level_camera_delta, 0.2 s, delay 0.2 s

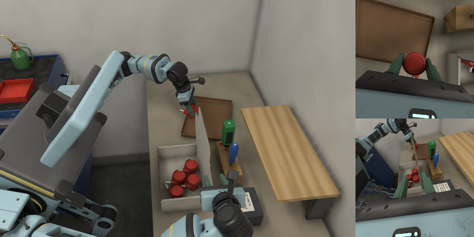R 93 720 521, -10 42 90, 99 0 11, 35. L 55 896 1038, 34 94 -7, -22 1 -98, 54. Base. Camera 1788, -1 68 74, 100 2 0

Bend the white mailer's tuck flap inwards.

R500500502 L447505392499517501485 B500500500
